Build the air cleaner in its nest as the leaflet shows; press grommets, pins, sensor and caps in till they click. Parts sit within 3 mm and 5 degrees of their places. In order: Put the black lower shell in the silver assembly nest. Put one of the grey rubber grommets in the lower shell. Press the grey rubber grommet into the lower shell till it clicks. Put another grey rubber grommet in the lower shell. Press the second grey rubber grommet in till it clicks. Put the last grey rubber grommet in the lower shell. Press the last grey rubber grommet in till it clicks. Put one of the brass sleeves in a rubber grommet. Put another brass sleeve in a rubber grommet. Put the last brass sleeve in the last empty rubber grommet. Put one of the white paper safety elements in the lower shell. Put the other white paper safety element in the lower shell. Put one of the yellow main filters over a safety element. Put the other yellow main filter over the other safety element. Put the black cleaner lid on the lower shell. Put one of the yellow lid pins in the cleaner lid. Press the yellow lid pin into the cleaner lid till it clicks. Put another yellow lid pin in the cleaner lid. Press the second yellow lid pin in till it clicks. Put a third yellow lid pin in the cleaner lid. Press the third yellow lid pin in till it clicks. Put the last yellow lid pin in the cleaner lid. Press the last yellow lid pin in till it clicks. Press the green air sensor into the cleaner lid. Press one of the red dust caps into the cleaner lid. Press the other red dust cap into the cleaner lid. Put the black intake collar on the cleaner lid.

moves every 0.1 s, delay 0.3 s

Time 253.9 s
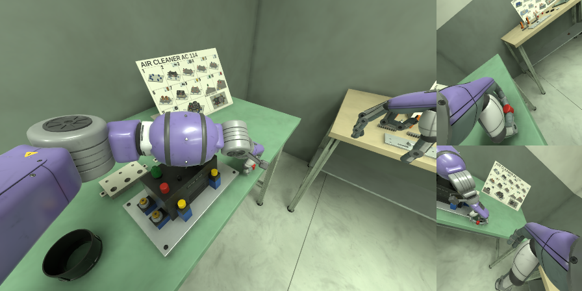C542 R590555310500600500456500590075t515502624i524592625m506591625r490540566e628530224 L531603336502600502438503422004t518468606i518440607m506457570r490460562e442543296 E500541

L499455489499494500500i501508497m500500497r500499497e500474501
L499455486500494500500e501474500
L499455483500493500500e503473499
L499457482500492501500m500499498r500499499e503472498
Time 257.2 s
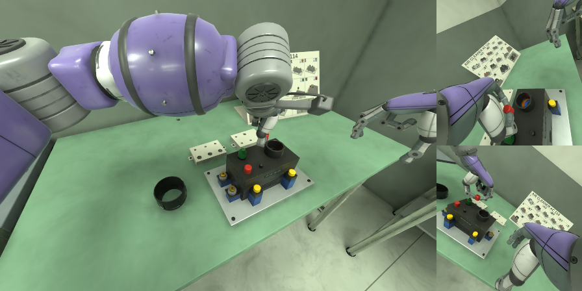C542 R590555310500600500456500590075t515502624i524592625m506591625r490540566e628530224 L531563322501600503461503408005t518468606i518440608m506455563r490457556e444520296 E500541

L500524488500492500500
L500518496500494501500i502508495
L500509499
hold
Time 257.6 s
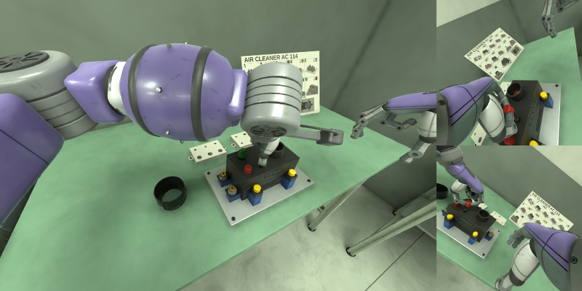C542 R590555310500600500456500590075t515502624i524592625m506591625r490540566e628530224 L530573315501600503472504404005t518468606i518440608m506455563r490457556e447524297 E500541

hold
hold
L500500500
hold
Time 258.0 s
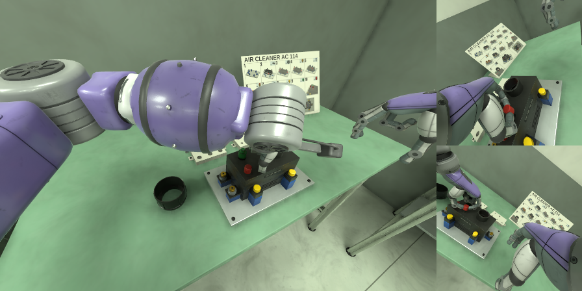C542 R590555310500600500456500590075t515502624i524592625m506591625r490540566e628530224 L530575315500600503475503403005t518468606i519440608m506455563r490457556e448526297 E500541

hold
L499501500
L498502500
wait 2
L500502500
L500503500
L500503500
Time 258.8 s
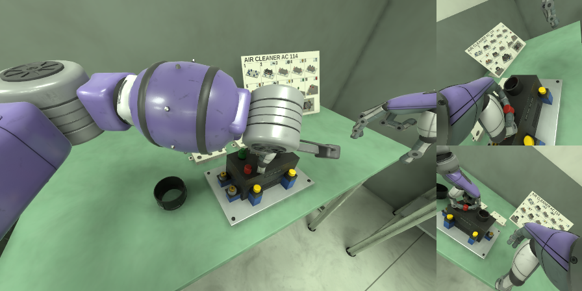C542 R590555310500600500456500590075t515502624i524592625m506591625r490540566e628530224 L530576315500600503474503403005t518468606i519440608m506455563r490457556e447526297 E500541

L500503500
Le499498500
L500501499
L500501500
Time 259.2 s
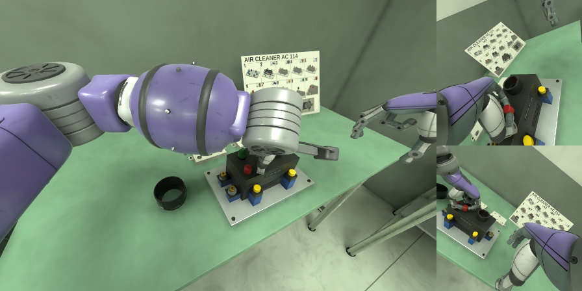C542 R590555310500600500456500590075t515502624i524592625m506591625r490540566e628530224 L530577315500600503474503403005t518468606i519440608m506455563r490457556e447527297 E500541

L500501501
L500501501
L500501500
hold
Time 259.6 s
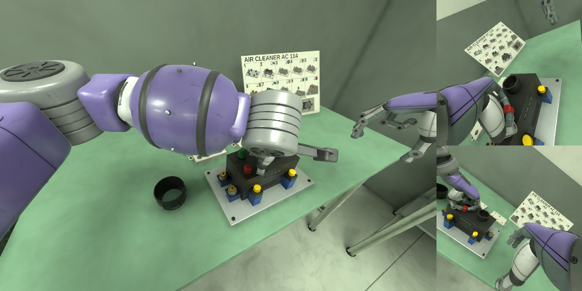C542 R590555310500600500456500590075t515502624i524592625m506591625r490540566e628530224 L530577315500600503475503403005t518468606i519440608m506455563r490457556e447526297 E500541

L500501500
hold
hold
hold
L500503500t500492496i502511494
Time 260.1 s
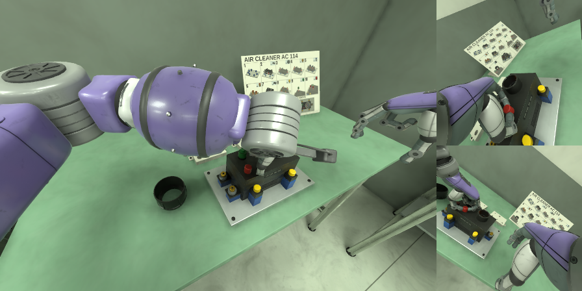C542 R590555310500600500456500590075t515502624i524592625m506591625r490540566e628530224 L530578315500600503474503403005t518468606i519440608m506455563r490457556e447526297 E500541

L500505500t500491496
L500507500
L500507499
L500509499
L500510500499500500500
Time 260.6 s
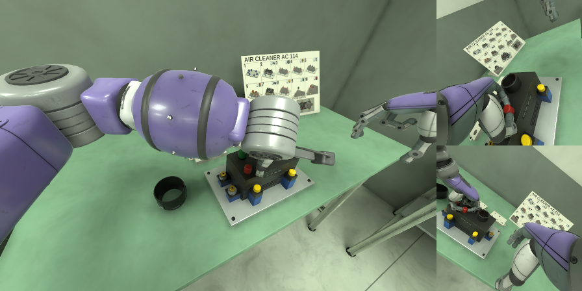C542 R590555310500600500456500590075t515502624i524592625m506591625r490540566e628530224 L530579315500600503475503403005t517468606i520440608m506455563r490457556e447527297 E500541

L500509500
L500508500
L500506500
L500503500t502491496i500511495
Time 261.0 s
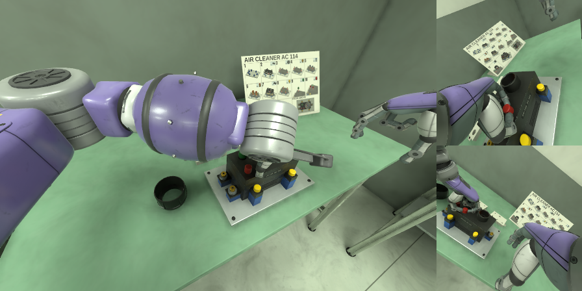C541 R590555310500600500456500590075t515502624i524592625m506591625r490540566e628530224 L530580315501600504475504403005t517467606i520440607m506455563r490457556e447528298 E500541

L500501500
L500499500
hold
hold
L499503500
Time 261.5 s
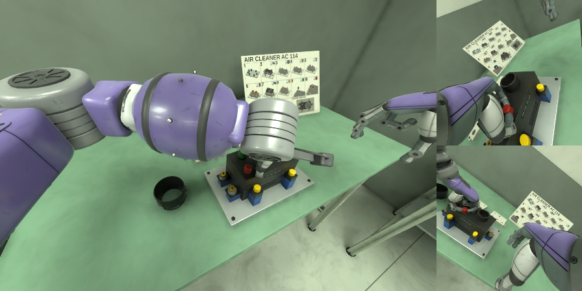C542 R590555310500600500456500590075t515502624i524592625m506591625r490540566e628530224 L530579314501600503474503403005t517467606i518440608m506455563r490457556e447528297 E500541

L499506500
L499509500
L499512500
hold
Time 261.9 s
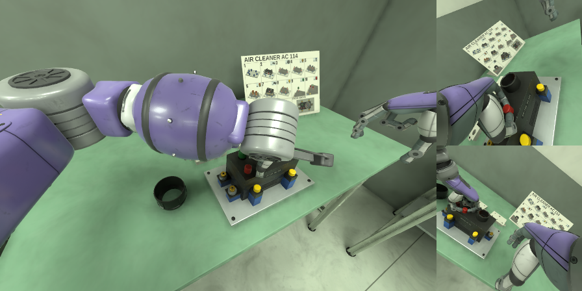C542 R590555310500600500456500590075t515502624i524592625m506591625r490540566e628530224 L530580315501600503474503403005t517468606i518440607m506455563r490457556e447528298 E500541

hold
L500507500
L500503500e501497500
L500500500
L500498500
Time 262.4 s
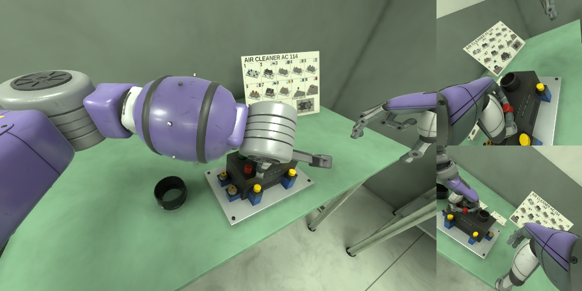C541 R590555310500600500456500590075t515502624i524592625m506591625r490540566e628530224 L530580315501600504475504403005t518467605i518439607m506455563r490457556e447529298 E500541

hold
hold
hold
Lt500495497i501506497
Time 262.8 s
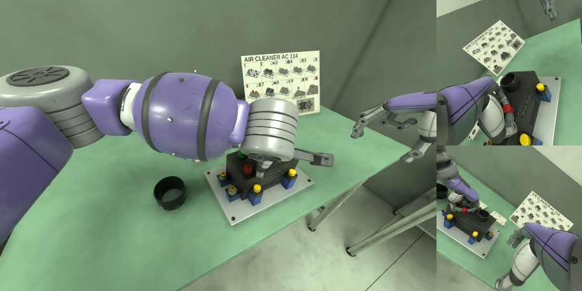C542 R590555310500600500456500590075t515502624i524592625m506591625r490540566e628530224 L530580314501600503475503403005t518468606i518440608m506455563r490457556e447527297 E500541

Lt500500499i500501500
Lt500501500i500499500
Lt500502500i500498500
Lt500503501i500498500
Lt500503500i500497500
Lt500505500i499494500m500501504r500501504
Lm500502507r500502506
Lm500502507r500503507
Lm500500506r500501505
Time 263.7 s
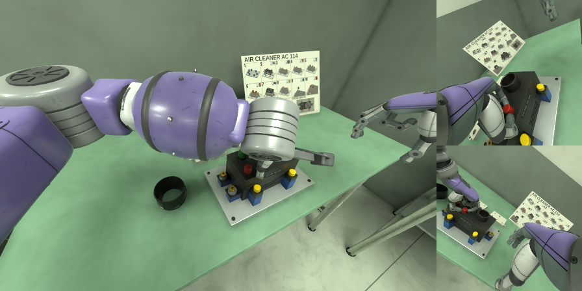C542 R590555310500600500456500590075t515502624i524592625m506591625r490540566e628530224 L530579314501600503475503403011t518471607i518436608m506455563r490457556e447527297 E500541

Lm500500505r500500504
hold
Lm500500502r500500502
hold
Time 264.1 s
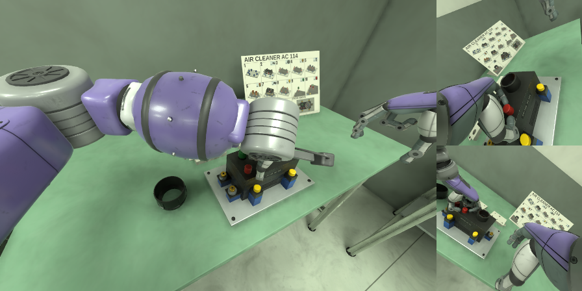C542 R590555310500600500456500590075t515502624i524592625m506591625r490540566e628530224 L530579314501600503475503403015t518475606i517432608m506457571r490460564e447527297 E500541

hold
R492494500t500494500i500505500m500506500 L500490500
R483490499500501500500t500489500i500511500m500511500 L497480500
R468495499t500487499m500514500 L485477500500501500500
R455504499500502500500i500507499 L471479499
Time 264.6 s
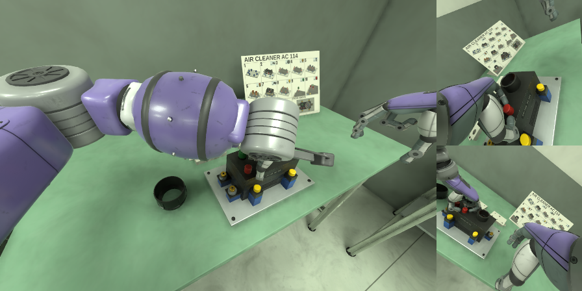C542 R589555310500600500457500590075t515502624i524592625m506592625r490540566e628530225 L530579314501600503475503403015t518475606i517432608m506457574r490460566e447527297 E500541

R449509499i500504499 L457484499500502500500e456491490
R449509499500502500500e493502532 L450489499499503500500e447493485
R447509499500502500500 L446491498499503500500e443497479
R447509499500502500500 L446491498499502500500e444498475
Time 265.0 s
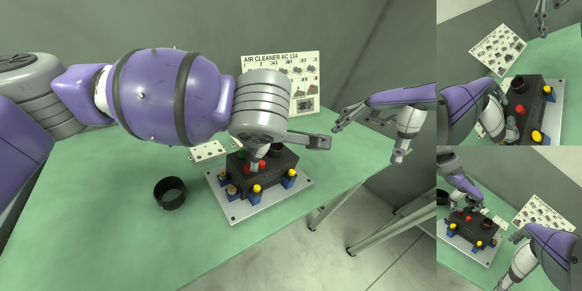C542 R574554310500600500459500591096t515488623i524604625m506606626r490540566e627531234 L521570314501600503474503404015t518475606i517432608m506457574r490460566e435522295 E500541

R449510499500502500500 L447493498499502501500
R448509499501502500500 L446491499499503501500
R447509499500502500500 L446491498499503500500
R447509499500502500500e466501549 L446491498499503500500
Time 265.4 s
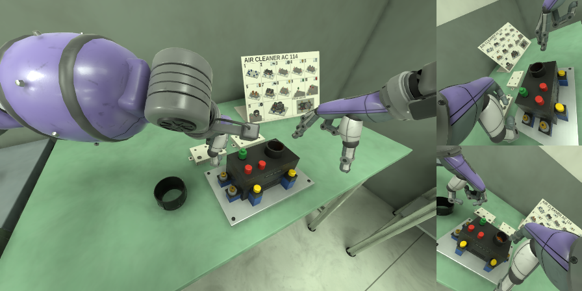C542 R551558309500600500461500592096t515488623i524605625m506606626r490540566e621532252 L498566314501600502470503405015t518475606i517432608m506457574r490460566e411522284 E500541

R448508499e463498545 L447491498
R449509498500502500500 L447491498500502501500
R449509499500502500500 L447492498500503501500
R448509499501502500500 L446491499499503500500
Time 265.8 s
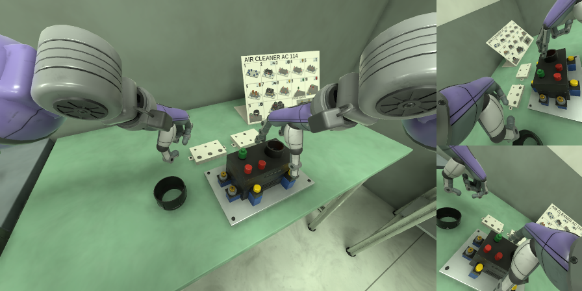C542 R528562309500600500464500593096t515488623i524605625m506606626r490540566e607533273 L474562313501600502466502406015t518475606i517432608m506457574r490460566e391524265 E500541

R449509499501502500500 L447491499499503500500
R448509499500502500500e447500526 L446491498
R449509499500502500500e447499520 L447492498499502500500
R449510499e449501516 L447491499499503501500
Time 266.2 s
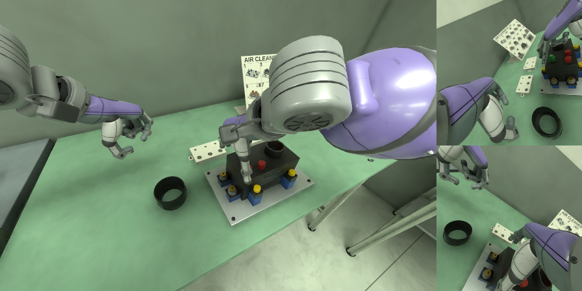C542 R506566308500600500467500594096t515488623i524605625m506606626r490540566e585535289 L451558312501600501462501408015t518475606i517432608m506457574r490460566e380527245 E500541

R450513499500501501500e449504511 L449492499500503501500
R453518499500502501500e454508507 L453493498500502500500
R462527499 L465499499500502500500
R474536499 L480507499
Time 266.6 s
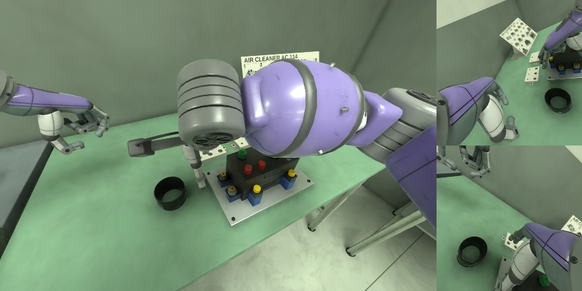C542 R483570308501600499469501595096t515488623i524605625m506606626r490540566e562535297 L428554311500600500458500409015t518475606i517432608m506457574r490460566e376529230 E500541

R488533500501501501500 L492507500
R496524500
R499513500 L500500500
hold
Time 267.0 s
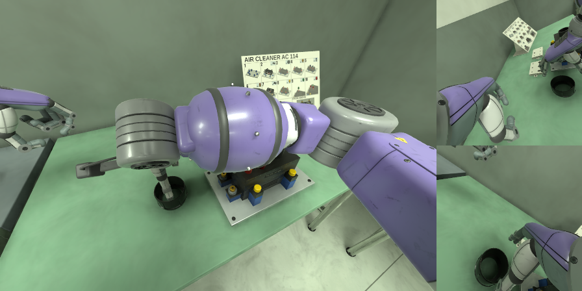C542 R469583308500600499471501596096t515488623i524605625m506607626r490540566e550542297 L415555311501600500456501410015t518475606i517432608m506457574r490460566e376530225 E500541

hold
hold
hold
hold
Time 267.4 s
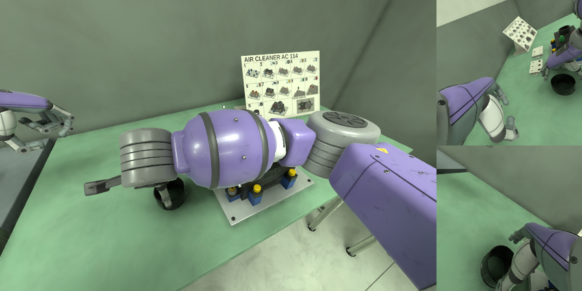C542 R468587308500600500472500596096t515488623i524605625m506607626r490540566e550544297 L415555311500600500456500410015t518475606i517432608m506457574r490460566e376530225 E500541

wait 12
R500506500
R500511500
R500514500500500499500e500504499
R500514500e500503499
R500513500500499500500
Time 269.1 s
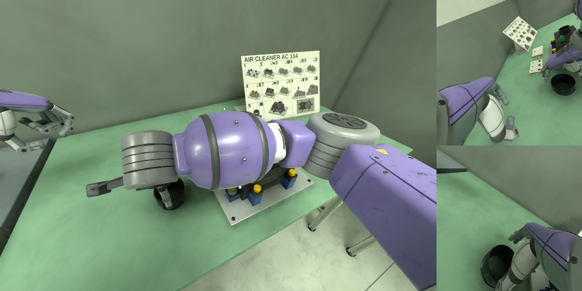C542 R468590308500600500472500596096t515488623i524605625m506607626r490540566e550545296 L415555311500600500456500410015t518475606i517432608m506457574r490460566e376530225 E500541

R500511500
R500506500
hold
hold
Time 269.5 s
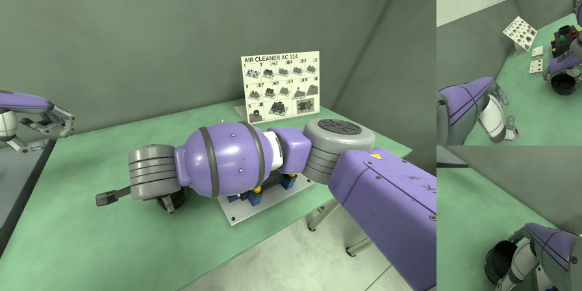C542 R468596308500600500471500596096t515488623i524605625m506607626r490540566e550548296 L415555311500600500456500410015t518475606i517432608m506457574r490460566e376530225 E500541

R500500500
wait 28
Rt500508502i500496501m500497500
Rt500510502i500494501m500495500
Ri500496500
Rt500503500i500505499m500495500
Rt500499500m500496500
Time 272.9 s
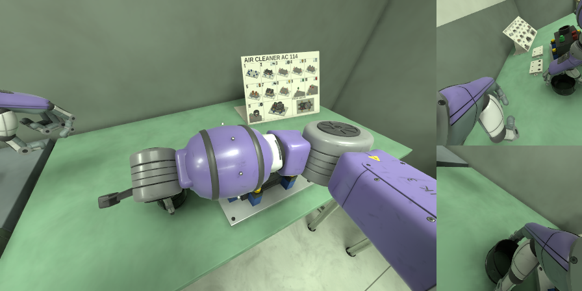C542 R468596308500600500471500596096t515492624i524601626m506605625r490540566e550548296 L415555311500600500456500410015t518475606i517432608m506457574r490460566e376530225 E500541

Rm500495500
Rm500495500
Rm500495500
Rm500495500
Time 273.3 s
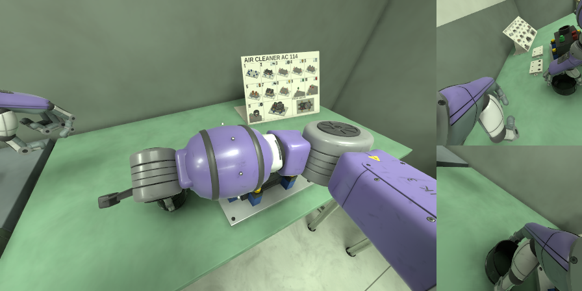C542 R468596308500600500471500596090t515495624i524601626m506599625r490540566e550548296 L415555311500600500456500410015t518475606i517432608m506457574r490460566e376530225 E500541

Rm500495500
Rm500495500
Rm501500500
Rt500508502i500499501m500498500r500500499
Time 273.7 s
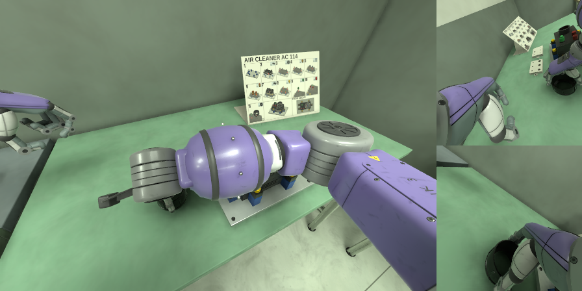C542 R468596308500600500471500596088t515494624i524602626m506593625r490540566e550548296 L415555311500600500456500410015t518475606i517432608m506457574r490460566e376530225 E500541

Rt500516502i500495501m500495499r500500497
R500498500t501519502i500493502m499491499
R500488500t500515501m500489499r500500497
R500475500i499495501m500486499r500500497
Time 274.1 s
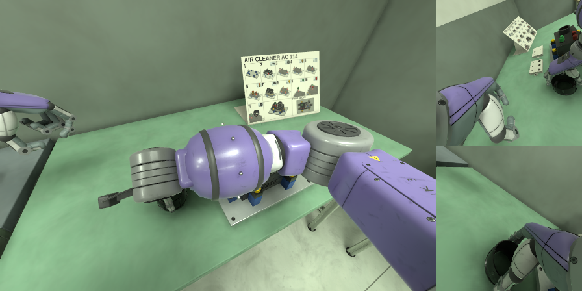C542 R468596308500600500471500596084t515497625i524599626m506593625r490540565e550548296 L415555311500600500456500410015t518475606i517432608m506457574r490460566e376530225 E500541

R502462501500498500500
R506455501500496500500i499496501r500500497e507475503
R515453504500494500500t500514501i500499500m500488499r500501497e517471502
R524459507499493499500
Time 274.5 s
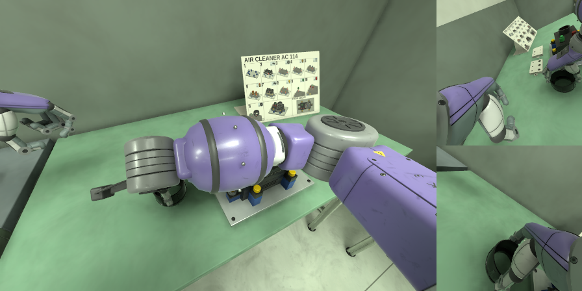C542 R468587308500600500470500595080t515499625i523596627m506592625r490540561e551543297 L415555311500600500456500410015t518475606i517432608m506457574r490460566e376530225 E500541

R534466509499493500500
R541473511500492500500m500491499r500501498
R545479513500490500500
R546482513500489500500
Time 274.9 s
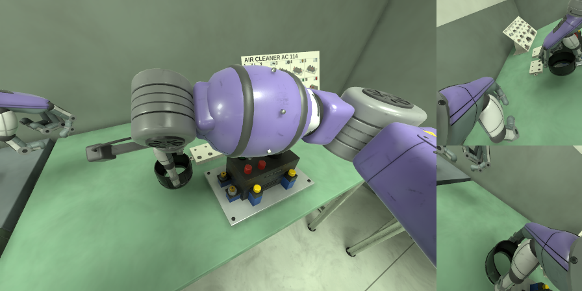C542 R478568310500600500461500592081t515497625i524596627m506591626r490541558e562533296 L415555311501600500456501410015t518475606i517432608m506457574r490460566e376530225 E500541

R547485512499488500500t499516501r500501499e549498480
R546485512499488500500e547497477
R546484513500488500500e540497476
R547484513500488499500
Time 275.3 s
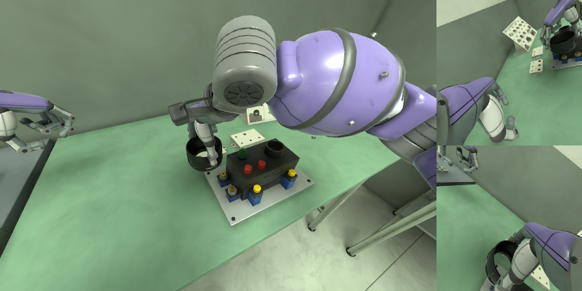C542 R498560316500600500446500584081t515497625i524596627m506591626r490542556e585532289 L415555311500600500456501410015t518475606i517432608m506457574r490460566e376530225 E500541

R547484513499488499500
R548484514499488500500t501516502
R548487514500489500500
R545494512500490500500
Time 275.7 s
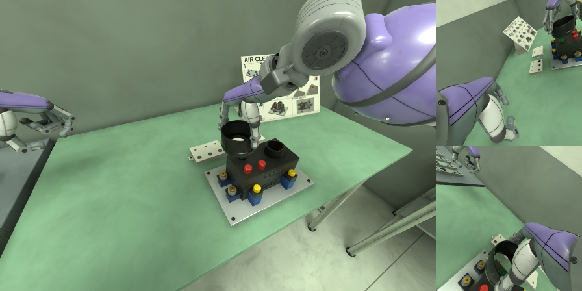C542 R518553321500600500432500573081t514497625i524596627m506591626r490543556e601532279 L415555311500600500456501410015t518475606i517432608m506457574r490460566e376530225 E500541

R538509510500491500500
R528524508500492500500
R515526505500495499500
R505520502500497499500
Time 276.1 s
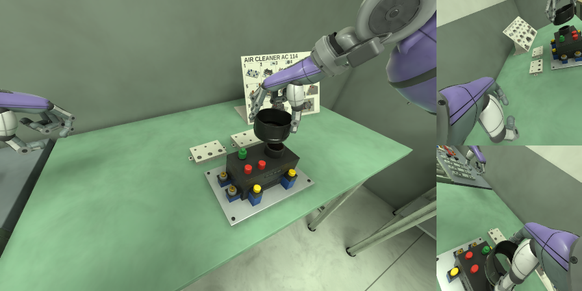C542 R538552327499600500421499562081t514497625i524596627m506591626r490543556e610534270 L415555311500600500456501410015t518475606i517432608m506457574r490460566e376530225 E500541

R500511500
hold
hold
hold
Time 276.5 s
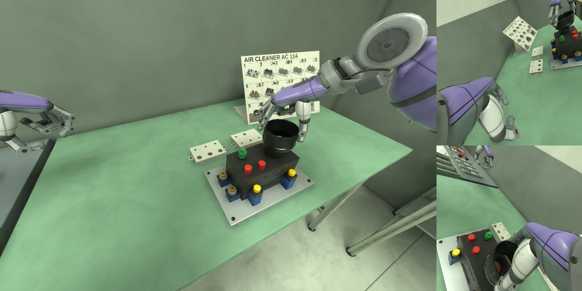C542 R542560328500600500418500557081t514497625i524596627m506591626r490543556e612538267 L415555311500600500456500410015t518475606i517432608m506457574r490460566e376530225 E500541

hold
Rt502517502i499499500
R500500500
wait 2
R499501500499500501500e501497499
R497501500
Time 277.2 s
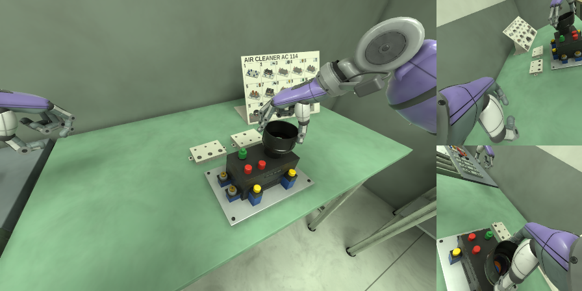C542 R542560328500600500418500557081t515497625i523596627m506591626r490543556e612538267 L415555311500600500456500410015t518475606i517432608m506457574r490460566e376530225 E500541

R498500501500500501500
R499501501
R500507500t500516501m501491499
R500513500
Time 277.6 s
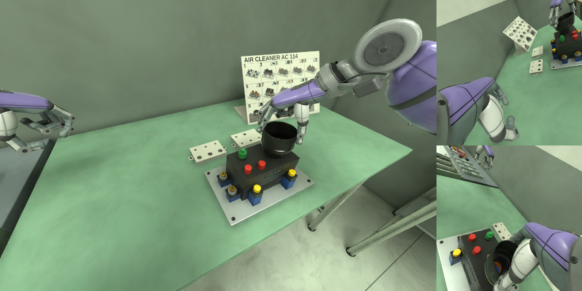C542 R541561328499600499418500557081t515497625i523596627m506591626r490543556e612538267 L415555311500600500456500410015t518475606i517432608m506457574r490460566e376530225 E500541

R500516500
R500515500
R500512500
R500509500
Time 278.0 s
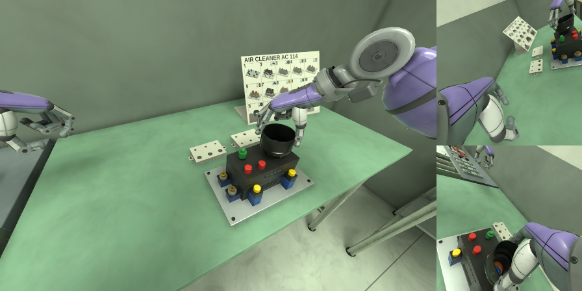C542 R541565328499600499418499557081t515497625i523596627m506591626r490543556e612540266 L415555311500600500456500410015t518475606i517432608m506457574r490460566e376530225 E500541

R500504500
hold
hold
hold
